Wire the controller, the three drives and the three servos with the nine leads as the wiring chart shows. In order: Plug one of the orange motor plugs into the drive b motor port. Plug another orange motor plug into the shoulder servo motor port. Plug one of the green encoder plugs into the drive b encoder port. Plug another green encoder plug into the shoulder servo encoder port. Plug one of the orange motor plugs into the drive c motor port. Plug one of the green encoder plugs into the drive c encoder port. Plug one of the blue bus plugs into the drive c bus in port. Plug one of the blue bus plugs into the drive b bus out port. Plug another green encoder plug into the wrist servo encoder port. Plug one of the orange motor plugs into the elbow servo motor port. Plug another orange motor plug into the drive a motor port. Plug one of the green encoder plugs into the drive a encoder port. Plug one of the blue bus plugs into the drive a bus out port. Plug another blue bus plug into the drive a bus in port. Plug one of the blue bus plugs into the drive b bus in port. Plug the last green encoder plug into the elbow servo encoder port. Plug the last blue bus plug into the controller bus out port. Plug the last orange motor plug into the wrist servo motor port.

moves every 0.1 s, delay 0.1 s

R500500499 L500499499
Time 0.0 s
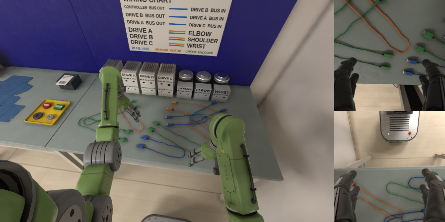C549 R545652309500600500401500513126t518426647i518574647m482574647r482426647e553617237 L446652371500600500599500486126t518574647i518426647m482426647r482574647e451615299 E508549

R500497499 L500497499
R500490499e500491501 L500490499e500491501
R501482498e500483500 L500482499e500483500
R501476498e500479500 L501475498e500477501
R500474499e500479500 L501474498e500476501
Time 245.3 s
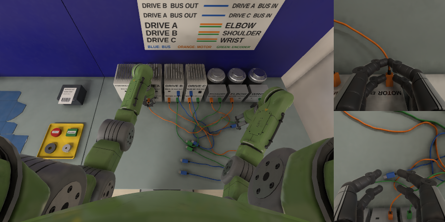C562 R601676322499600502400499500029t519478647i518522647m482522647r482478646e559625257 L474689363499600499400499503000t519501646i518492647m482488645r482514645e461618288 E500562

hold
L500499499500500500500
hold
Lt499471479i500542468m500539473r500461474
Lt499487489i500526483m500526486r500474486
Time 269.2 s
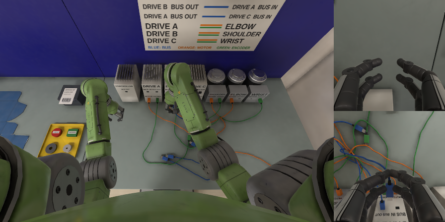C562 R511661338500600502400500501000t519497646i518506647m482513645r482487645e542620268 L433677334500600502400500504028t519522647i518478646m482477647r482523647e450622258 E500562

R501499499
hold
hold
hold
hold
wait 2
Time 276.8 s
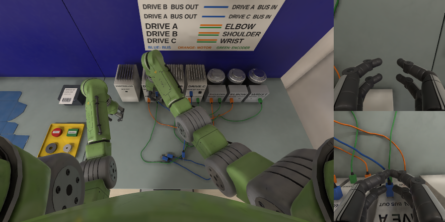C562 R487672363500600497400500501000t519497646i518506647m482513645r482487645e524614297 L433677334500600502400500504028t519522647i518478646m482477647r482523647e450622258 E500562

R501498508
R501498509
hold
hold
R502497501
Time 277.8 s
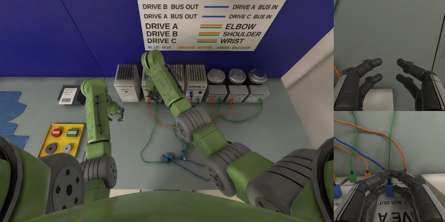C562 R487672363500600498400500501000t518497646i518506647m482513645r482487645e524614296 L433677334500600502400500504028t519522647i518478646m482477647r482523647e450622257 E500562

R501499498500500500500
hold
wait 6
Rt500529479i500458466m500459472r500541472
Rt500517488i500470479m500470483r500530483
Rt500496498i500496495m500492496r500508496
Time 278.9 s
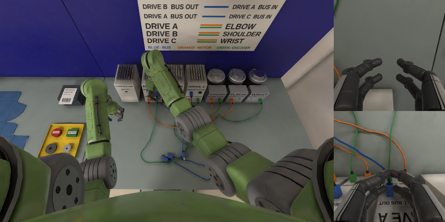C562 R487672363500600497400500501000t519497646i518506647m482513645r482487645e524614296 L433677334500600502400500504028t519522647i518478646m482477647r482523647e450622257 E500562

Rt500482501i500514500m500508501r500492501
Rt500481502i500516501m500510501r500491501
R501499499t500485502i500516502m500510501r500490501
Rt500494501m500506501r500494501
Rt500499500m500501500r500498500
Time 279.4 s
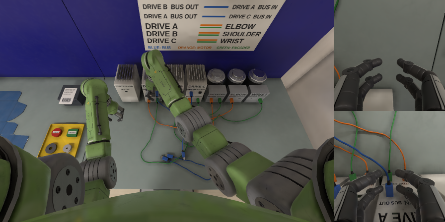C562 R487672363500600498400500501027t519478647i518520646m482522646r482478646e524614296 L433677334500600502400500504028t519522647i518478646m482477647r482523647e450622258 E500562

R501497498r500501500
R501488494
R502480486
R505476471
R512477460500500500500
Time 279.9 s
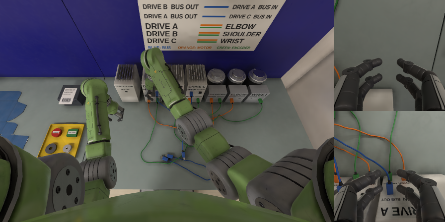C562 R488666359499600498400499501029t519477647i518522646m482523646r482478646e525614294 L433677334500600502400500504028t519522647i518478646m482477647r482523647e450622257 E500562

R529485464
R546494473
R554500482499500499500
R556502487500500499500
R557503489
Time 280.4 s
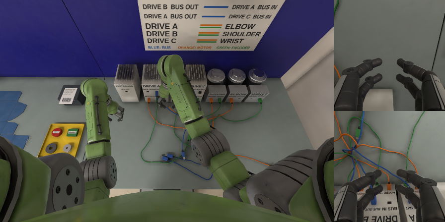C562 R508661345499600500400499501029t519477647i518522646m482523646r482478646e537619278 L433677334500600502400500504028t519522647i518478646m482477647r482523647e450622258 E500562

R557503489
R557503488500500499500
R557503488
R557503488500500499500e514497482 Le500501501
R557503489
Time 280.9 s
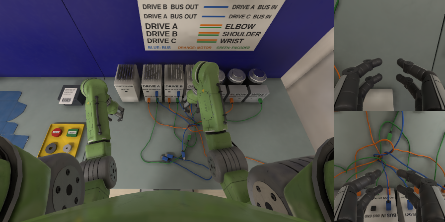C562 R535662339499600500400499501029t519477647i518522646m482523646r482478646e548621266 L433677334500600502400500504028t519522647i518478646m482477647r482523647e450622258 E500562

R556503490501500499500
R556503491
R557503490
R557503488500500499500
R556503487
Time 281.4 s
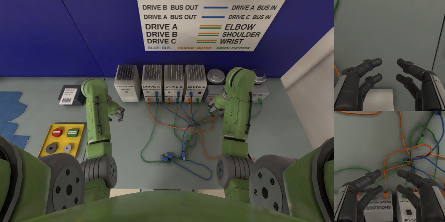C562 R568664334498600502400498501029t519477647i518522646m482523646r482478646e554621260 L433678334500600502400500504028t519522647i518478646m482477647r482523647e450623258 E500562

R552502487
R538501490
R522501494 L501497501500501500500
R509500497 L506488508500504500500
L511479517500509500500
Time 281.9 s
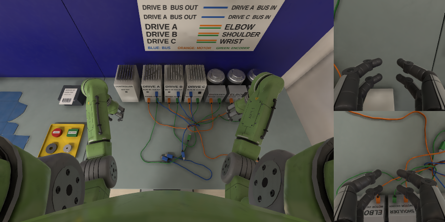C562 R588665330499600502400499501029t519477647i518522646m482523646r482478646e558620260 L433677335500600502400500504028t519522647i518478646m482477647r482523647e450623259 E500562

L516476527500515500500
R500500499 L523478531500521500500
L532484519501524500500
L540490504501525499500
R501499498501500500500 L542493494500526499500
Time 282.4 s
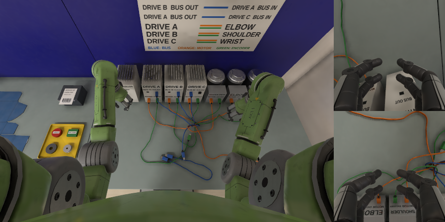C562 R589666329500600502400500501029t519477647i518522646m482523646r482478646e558620259 L446667347500600502408499539028t519522647i518478646m482478647r482523647e451618269 E500562

L541496490500527500500
L538499489500528500500
L536500488500528499500
R499500500 L534500487500528499500
L533500486500528499500
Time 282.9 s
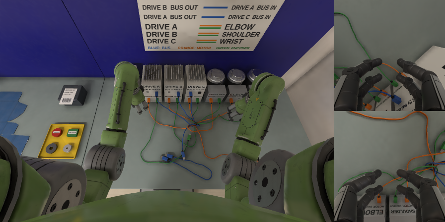C562 R589665329500600503400499501029t519477647i518522646m482523646r482478646e558621260 L466665343501600502436499577028t519522647i518478646m482478647r482523647e455619267 E500562

L533500485499528499500
L532500483499528500500
L531499482500528500500
L530499481500528499500
L529500481500528499500
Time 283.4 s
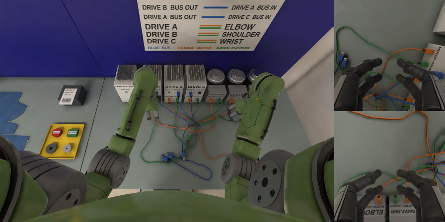C562 R589666329500600502400500501029t519477647i518522646m482523646r482478646e558621259 L486665334501600501490499599028t519522647i518478646m482478647r482523647e459620263 E500562

L528500480500529499500
L527500478499529499500
L527499476499528500500
L525500474500528500500
L525500471500528499500
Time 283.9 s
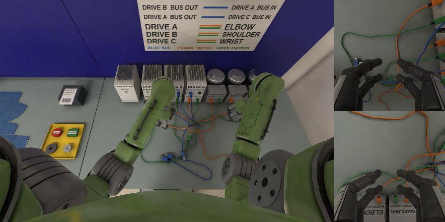C562 R589666329500600502400499501029t519477647i518522646m482523646r482478646e558621259 L500665323501600500538500593028t519522647i518478646m482478647r482523647e461622259 E500562

L523499470499527499500
L521499468499527500500
L520501466500527500500
L519503464500527499500e498507490
Re500497500 L518507463499526499500e497510491
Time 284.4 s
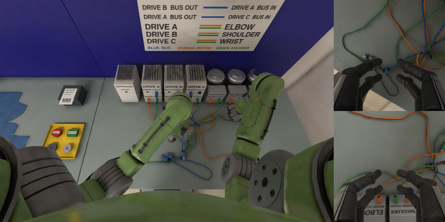C562 R589665329499600502400499501029t519477647i518522646m482523646r482478646e558620259 L514666305501600499582500557028t519522647i518478646m482478647r482523647e461623253 E500562

L517514463499525500500
L517526469499524500500
L516534478499521500500
L512528488499514499500
L507518495500508499500
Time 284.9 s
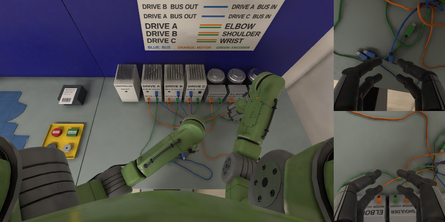C562 R589665330500600502400499501029t519477647i518522646m482523646r482478646e558619260 L522676290500600498598501519028t519522647i518478646m482478647r482523647e460630250 E500562

L502509498500504499500
hold
hold
hold
hold
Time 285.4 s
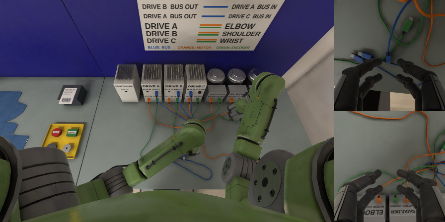C562 R588665330499600502400499501029t519477647i518522646m482523646r482478646e558619259 L524681289500600498599500511028t519522647i518478646m482478647r482523647e460632250 E500562

R499499499
R498498498
hold
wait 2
L500499498500491500500
L500499498500482500500
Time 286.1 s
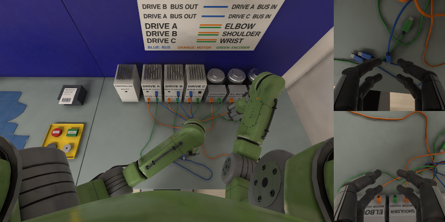C562 R588664329499600502400499501029t519477647i518522646m482523646r482478646e558619259 L524681289501600498599500511028t519522647i518478646m482478647r482523647e460632250 E500562

L500499497500475500500
L500499497500472500500
L499499497501471500500
L499498497501470500500
L500498498500470500500
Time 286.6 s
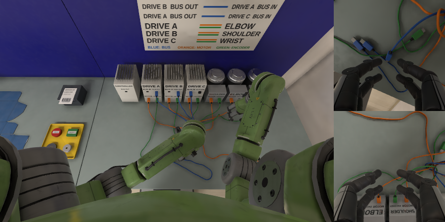C562 R588664329499600502400499501029t519477647i518522646m482523646r482478646e558619259 L524680288501600498584500554028t519522647i518478646m482478647r482523647e459630249 E500562

L500499498500471500500
L500500497500471500500
L500500497500471500500
L500499498500470500500
L499499498500470500500
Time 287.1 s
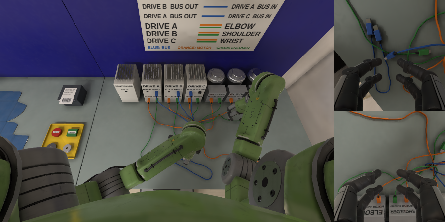C562 R588664329499600502400499501029t519477647i518522646m482523646r482478646e558619259 L525680287502600499547500588028t519522647i518478646m482478647r482523647e458628248 E500562

L499500498500471500500
L500500498500471500500
L500500497500470500500
L500500497500470500500
L500500498500471499500
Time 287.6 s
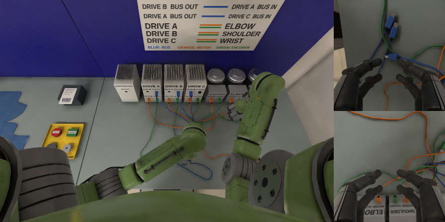C562 R588664329499600502400499501029t519477647i518522646m482523646r482478646e558619259 L525680287502600500493500600028t519522647i518478646m482478647r482523647e458626248 E500562

L499500498500471500500
L499500498500470500500
L500501498501470500500
L500501498500471500500
L500500498500471500500e500499500
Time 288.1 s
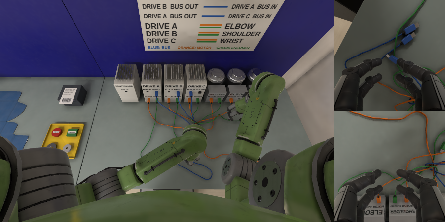C562 R588664329499600502400499501029t519477647i518522646m482523646r482478646e558619259 L525680286501600502436499577028t519522647i518478646m482478647r482523647e457623248 E500562

L499500498500470500500
L500501498500470500500
L500501498500471500500
L500501498500471500500
L500501498500470500500
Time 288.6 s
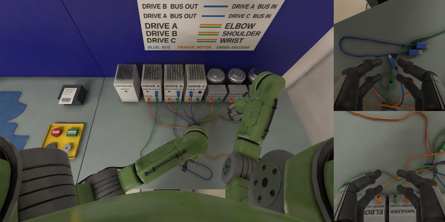C562 R588664329499600502400499501029t519477647i518522646m482523646r482478646e558619259 L525681285500600502405499531028t519522647i518478646m482478647r482523647e457621248 E500562

L499501498500471500500
L499501498500476500500
L500500498501483499500
L500500498501491500500
L499500498500497500500
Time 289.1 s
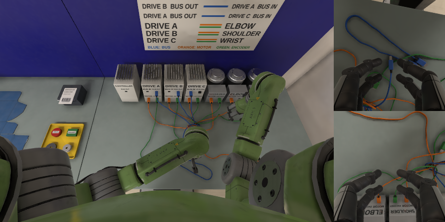C562 R588664329499600502400499501029t519477647i518522646m482523646r482478646e558619259 L526681285499600502401500484028t519522647i518478646m482478647r482523647e458619248 E500562

hold
hold
L499506497t500497500i500502500m500503500r500497500
L499513494t500496499i500505499m500506498r500493498
L499519493t500486495i500520493m500521492r500479492
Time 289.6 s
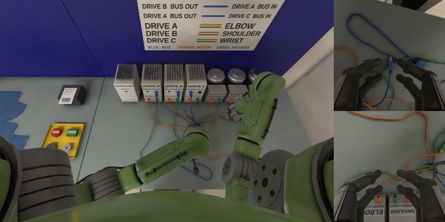C562 R588664329499600502400499501029t519477647i518522646m482523646r482478646e558619259 L526683284499600502402500481028t519522647i518478646m482478647r482522647e457620248 E500562

L500521494t500499500i500501500m500501500r500498500
L500521496t500491497i500512496m500512496r500488496
L499518498t500506503i500492504m500491504r500510504
L499515499
L499513499i500492503
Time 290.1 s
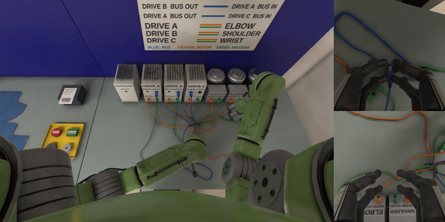C562 R588664329499600502400499501029t519477647i518522646m482523646r482478646e558619259 L526693282499600502402499481007t519512644i518489644m482490643r482509643e457623248 E500562

L499510498
L500506498
L500503495
L501501493
L500501495500499500500
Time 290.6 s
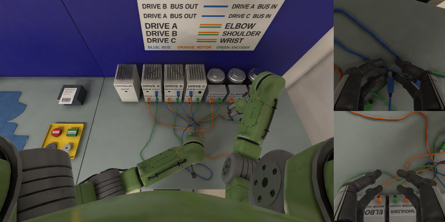C562 R588664329499600502400499501029t519477647i518522646m482523646r482478646e558619259 L526698281499600502402499481021t519518647i518482647m482482646r482519647e457625247 E500562

L499500499
hold
Lt500501500
hold
hold
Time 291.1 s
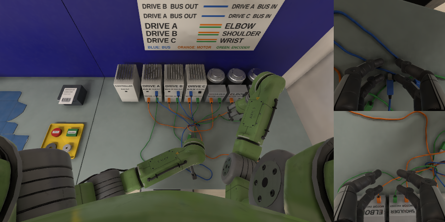C562 R588664329499600502400499501029t519477647i518522646m482523646r482478646e558619259 L526698280499600502402499481021t519519647i518481647m482482646r482519647e457625247 E500562

Lt500495500i500505500m500504500r500495500
L499500499
Lt500495500i500505500m500505500r500495500
Lt500495500i500505500m500505500r500495500
Lt500495500i500505500m500505500r500495500
Lt500495500i500505500m500505500r500495500
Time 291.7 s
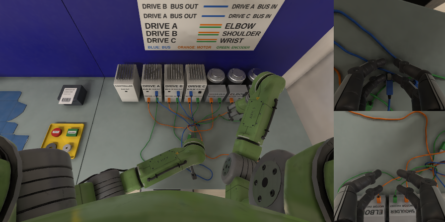C562 R588664329499600502400499501029t519477647i518522646m482523646r482478646e558619259 L526699280499600502402499481012t519514647i518486647m482486646r482514647e457625247 E500562

Lt500494500i500505500m500505500r500494500
Lt500494500i500505500m500501500r500499500
Lt500494500i500505500
Lt500494500i500506500
Lt500493499i500507499m500500499
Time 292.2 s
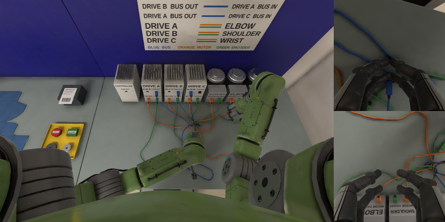C562 R588664329499600502400499501029t519477647i518522646m482523646r482478646e558619259 L526698280499600502402499481000t519507647i518493647m482489647r482511648e457625247 E500562

Lt500492496i500510495m500509496r500490496
L500501499t500479488i500528483m500528486r500471485
Lt500469479i500541468m500541472r500458471
Lt500467476i500545463m500544467r500456466
hold
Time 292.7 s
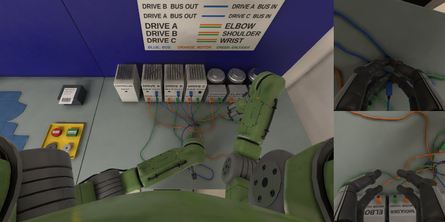C562 R588664329499600502400499501029t519477647i518522646m482523646r482478646e558619259 L526698280499600502402499481000t519504647i518494647m482491646r482509646e457625247 E500562

hold
hold
R486499502500494501500 L499491499
R472498505500488502500 L498482500500501500500
R464497508500482503500 L494474506500503504500
